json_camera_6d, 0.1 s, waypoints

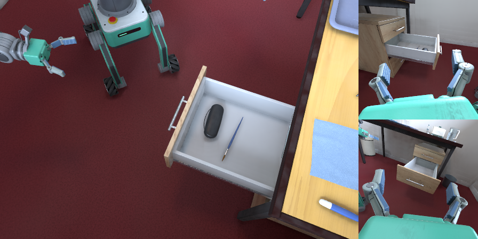R -361 -209 855, 99 12 1, -11 90 -42, 116. L 287 -505 1043, -14 95 -28, -96 -20 -18, 116. Base. Camera 1360, -2 -39 -92
{"right": {"position": [-0.361, -0.209, 0.855], "rotation": [0.060, -0.417, -0.907, -0.109, 0.901, -0.421], "gripper": 0.116}, "left": {"position": [0.287, -0.505, 1.043], "rotation": [0.230, -0.244, -0.942, -0.962, -0.200, -0.183], "gripper": 0.116}, "base": [0.000, 0.000, 0.000]}

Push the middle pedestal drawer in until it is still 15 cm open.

{"right": {"position": [-0.359, -0.207, 0.855], "rotation": [0.059, -0.416, -0.908, -0.109, 0.901, -0.420], "gripper": 0.116}, "left": {"position": [0.288, -0.503, 1.043], "rotation": [0.230, -0.242, -0.943, -0.962, -0.200, -0.183], "gripper": 0.116}, "base": [0.036, -0.003, 0.103]}
